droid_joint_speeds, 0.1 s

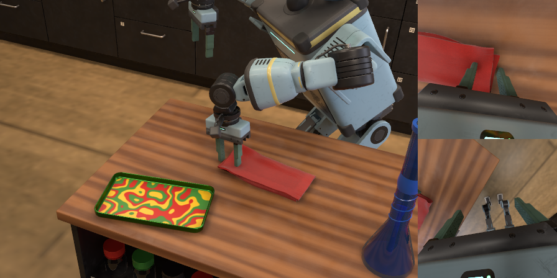R joints 152 7 -88 80 -61 100 -104, 459 20 205, 0 0 -100, 0 -100 0, 110. L joints -15 132 38 104 -68 75 73, 497 345 17, -5 9 -99, 56 -83 -10, 42. Torso joints 343. Camera 965 1403 891, -29 -76 -57, -94 35 1

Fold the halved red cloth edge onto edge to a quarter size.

[0.00, 0.00, 0.00, -0.01, 0.00, 0.00, -0.01, 0.00, -0.02, -0.01, -0.03, 0.02, -0.04, -0.03, 0.00, 0.71, 0.000]
